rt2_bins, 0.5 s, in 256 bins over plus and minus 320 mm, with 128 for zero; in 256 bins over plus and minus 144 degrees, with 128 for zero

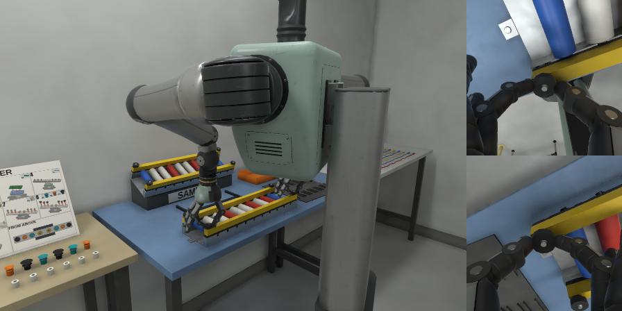R 201 -629 85, 0 0 -100, 65 76 0, 20, tips 0 -20 144, 23 86 142, 0 17 146, -23 78 145. L 370 -159 85, 0 0 -100, -72 -69 0, 20, tips 0 20 144, 23 -77 145, 0 -18 146, -23 -78 145. Base. Camera -172 729 579, 44 -87 -23, -89 -45 0

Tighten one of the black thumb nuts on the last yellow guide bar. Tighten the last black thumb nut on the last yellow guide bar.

0 128 128 128 128 128 102 246 128 128 128 128 128 128 128 128 128 128 128 128 128 128 128 128 128 128 245 128 128 128 128 128 128 128 128 128 128 128 128 128 128 128
